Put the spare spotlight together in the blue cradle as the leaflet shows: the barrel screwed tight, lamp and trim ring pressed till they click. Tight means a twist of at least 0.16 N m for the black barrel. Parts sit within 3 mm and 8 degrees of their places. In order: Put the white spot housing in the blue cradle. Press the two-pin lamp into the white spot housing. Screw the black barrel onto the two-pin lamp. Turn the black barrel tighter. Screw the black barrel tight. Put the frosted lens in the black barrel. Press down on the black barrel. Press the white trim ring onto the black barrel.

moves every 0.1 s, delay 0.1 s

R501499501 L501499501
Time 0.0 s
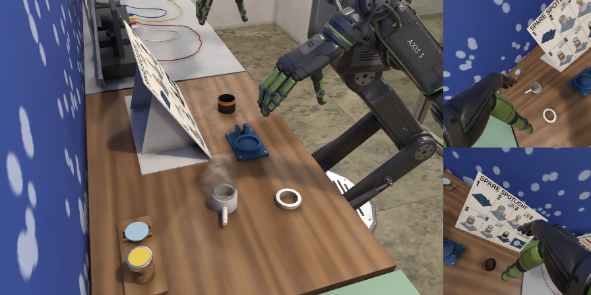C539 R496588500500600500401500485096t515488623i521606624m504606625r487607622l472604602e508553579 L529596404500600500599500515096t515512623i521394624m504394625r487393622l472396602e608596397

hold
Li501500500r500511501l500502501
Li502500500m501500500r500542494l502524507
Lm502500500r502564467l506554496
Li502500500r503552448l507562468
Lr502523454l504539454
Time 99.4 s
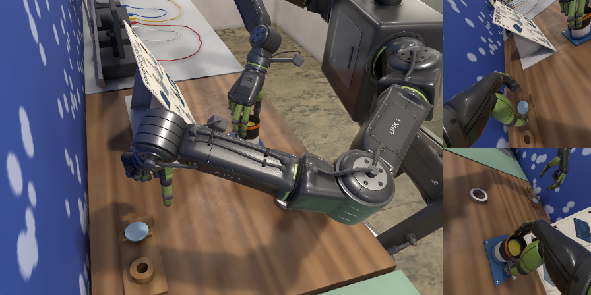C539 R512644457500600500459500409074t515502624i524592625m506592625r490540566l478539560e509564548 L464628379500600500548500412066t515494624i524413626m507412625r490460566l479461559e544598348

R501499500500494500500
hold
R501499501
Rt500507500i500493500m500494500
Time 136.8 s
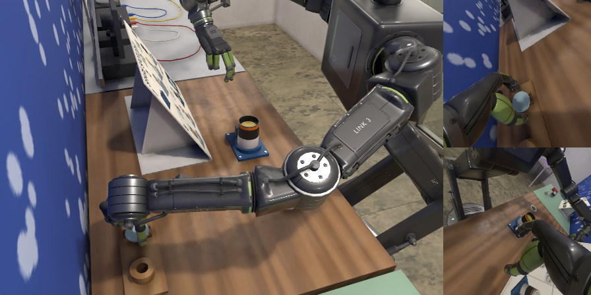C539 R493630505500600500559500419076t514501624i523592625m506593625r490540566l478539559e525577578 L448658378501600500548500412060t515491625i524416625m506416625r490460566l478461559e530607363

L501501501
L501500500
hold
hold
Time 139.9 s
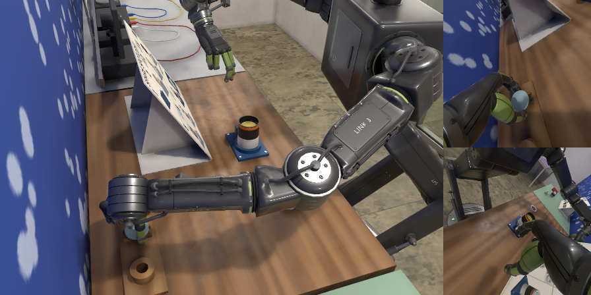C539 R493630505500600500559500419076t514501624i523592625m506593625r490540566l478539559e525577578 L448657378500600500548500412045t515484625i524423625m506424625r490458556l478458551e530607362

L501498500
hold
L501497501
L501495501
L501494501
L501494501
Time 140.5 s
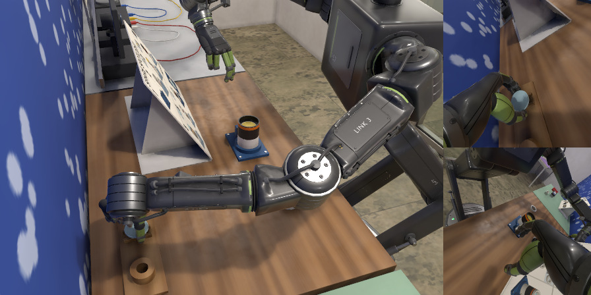C539 R493630505500600500559500419076t514501624i523592625m506593625r490540566l478539559e525577578 L448656378500600500548500412045t515484625i524423625m506424625r490458556l478458551e530606362

L501494500
L501495500
L501496500
L502496500
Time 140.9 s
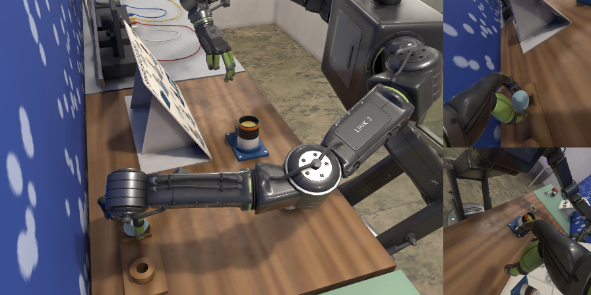C539 R493630505500600500559500419076t514501624i523592625m506593625r490540566l478539559e525577578 L448654378500600500548500412045t515484625i524423625m506424625r490458556l478458551e530606362

hold
hold
hold
L504494502
L507488504
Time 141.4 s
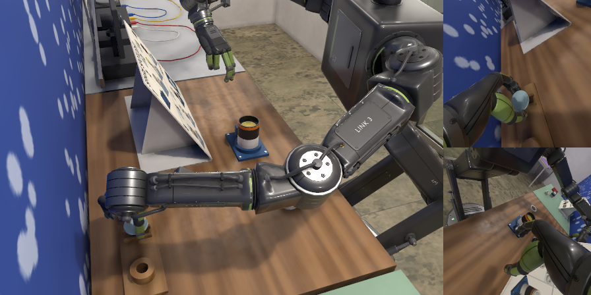C539 R493630505500600500559500419076t514501624i523592625m506593625r490540566l478539559e525577578 L448654378501600500548500412045t515484625i524423625m506424625r490458556l478458551e531605361

L511483507
L515481511
L518483513
L519486514
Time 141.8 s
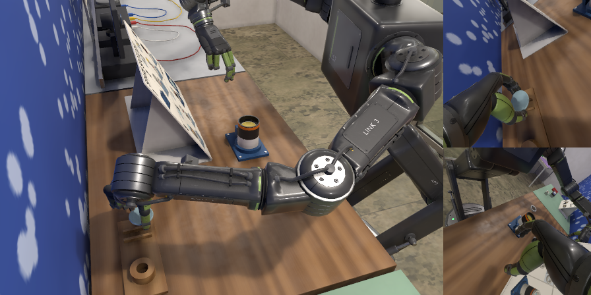C539 R493630505500600500559500419076t514501624i523592625m506593625r490540566l478539559e525577578 L454646382500600500548500412045t515484625i524423625m506424625r490458556l478458551e537605355

L521489515e516497486
L522490516500499500500
L523490517
L524491518501499500500
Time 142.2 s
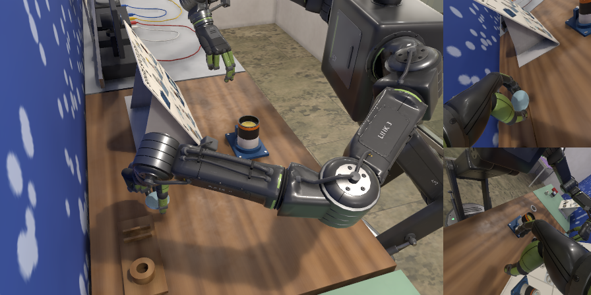C539 R493630505500600500559500419076t514501624i523592625m506593625r490540566l478539559e525577578 L462643388500600499548499413045t515484625i524423625m506424625r490458556l478458551e544604349

L524493517501498500500
L524494517
L523494519500499499500
L522494520500498499500
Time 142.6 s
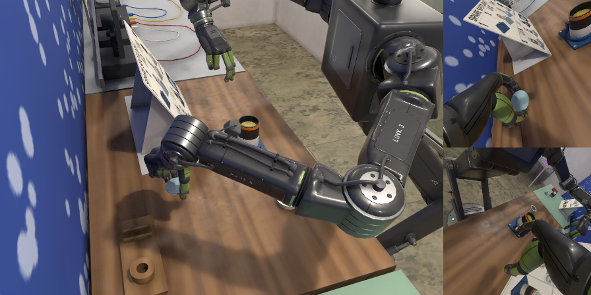C539 R493630505500600500559500419076t514501624i523592625m506593625r490540566l478539559e525577578 L473640397500600500550500414045t515484625i524423625m506424625r490458556l478458551e550603345

L522495521500498500500
L523495521500498500500
L522495520
L521495520501499500500
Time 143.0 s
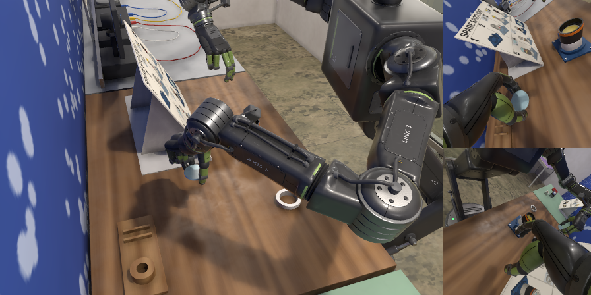C539 R493630505500600500559500419076t514501624i523592625m506593625r490540566l478539559e525577578 L483638405500600499553499415045t515484625i524423625m506424625r490458556l478458551e554603343

L519495520501498500500
L517495521500498500500
L517496522500498500500
L517496523500498500500e497498501
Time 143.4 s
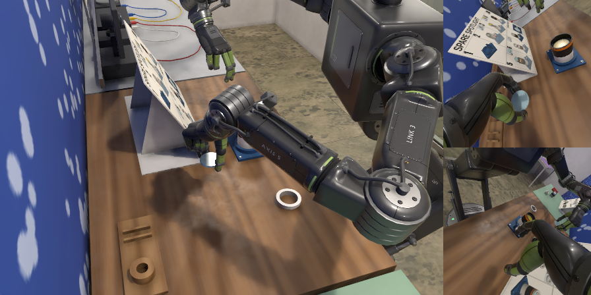C539 R493630505500600500559500419076t514501624i523592625m506593625r490540566l478539559e525577578 L489637413500600500555500417045t515484625i524423625m506424625r490458556l478458551e555603342

L516496524500498500500e493497503
L515496525500497500500t499491499r500499500
L515497525500497499500
L515496525500497500500
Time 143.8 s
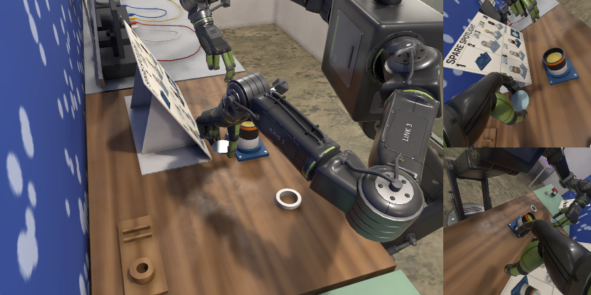C539 R493630505500600500559500419076t514501624i523592625m506593625r490540566l478539559e525577578 L496635424500600500559500419045t515484625i524424625m506424625r490458556l478458551e551602344

L515496525500497500500
L515496525500497500500
L515497525500497500500
L515497525500497500500
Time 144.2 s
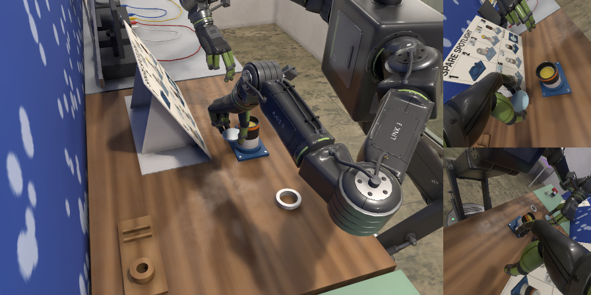C539 R493630505500600500559500419076t514501624i523592625m506593625r490540566l478539559e525577578 L503634436500600500563499422045t514484625i524424625m506424625r490457556l478458551e545604348

L514498524501498500500t502491499i500504500
L513499524501498500500
L513502525500497500500
L512504525500497500500
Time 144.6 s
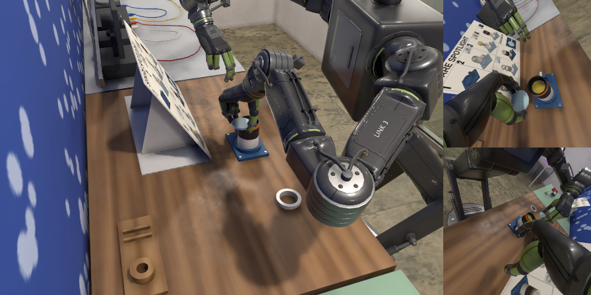C539 R493630505500600500559500419076t514501624i523592625m506593625r490540566l478539559e525577578 L508634445500600500565500424045t515484625i524423626m506424625r490457556l478458551e537606356

L511504522500497500500
L509504518
L506503513500499501500
L504502509500499501500
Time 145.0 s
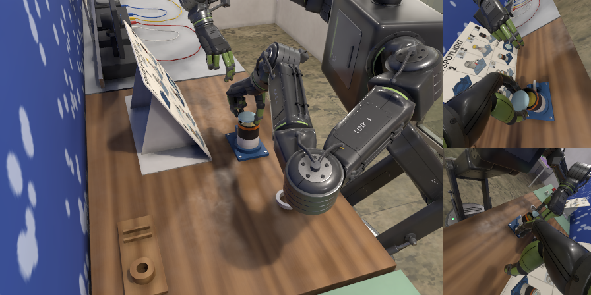C539 R493630505500600500559500419076t514501624i523592625m506593625r490540566l478539559e525577578 L512636455500600500568500427045t515484625i524423626m506424625r490457556l478458551e531609363

L503500504500499500500
L502499501
hold
hold
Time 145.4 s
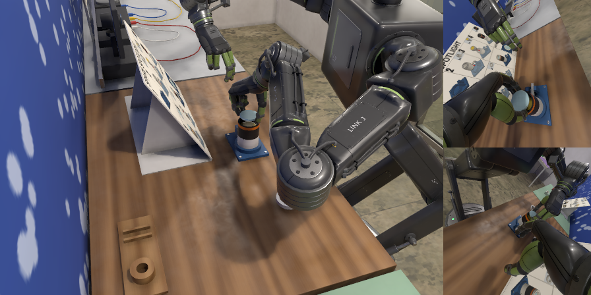C539 R493630505500600500559500419076t514501624i523592625m506593625r490540566l478539559e525577578 L512637456500600500569500427045t515484625i524423626m506424625r490457556l478458551e529609364

hold
hold
L501500498
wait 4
L501500500
L501502500
